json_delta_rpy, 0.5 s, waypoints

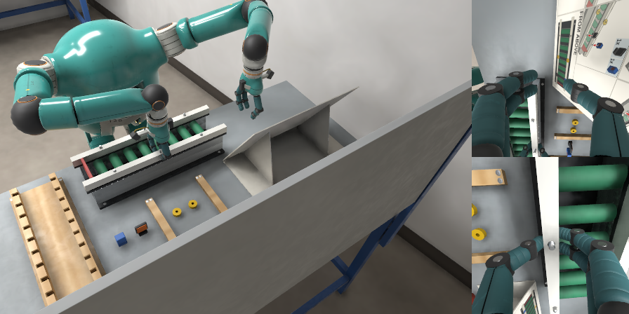R 447 3 107, -6 -1 -100, -100 -2 6, 13, tips 0 -15 144, 12 16 146, -12 16 146. L 486 307 184, -1 0 -100, 100 0 -1, 35, tips 0 27 145, 12 -25 147, -12 -26 147. Base. Camera 1206 -263 984, -53 39 -75, 55 84 5

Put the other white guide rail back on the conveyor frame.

{"right": {"position": {"x": -0.2, "y": -0.2, "z": -5.0}, "grip": 0.18, "thumb": {"thumb_x": 0.0, "thumb_y": -5.0, "thumb_z": 0.5}, "index": {"index_x": 0.0, "index_y": 4.9, "index_z": 0.4}, "middle": {"middle_x": 0.0, "middle_y": 4.9, "middle_z": 0.2}}, "left": {"position": {"x": -0.4, "y": 0.0, "z": -0.1}, "thumb": {"thumb_x": 0.0, "thumb_y": 0.5, "thumb_z": 0.0}, "index": {"index_x": 0.0, "index_y": 0.1, "index_z": 0.1}, "middle": {"middle_x": 0.0, "middle_y": 0.2, "middle_z": -0.1}}, "base": {"forward": -0.2, "left": 0.0, "turn_left": 0.0}}
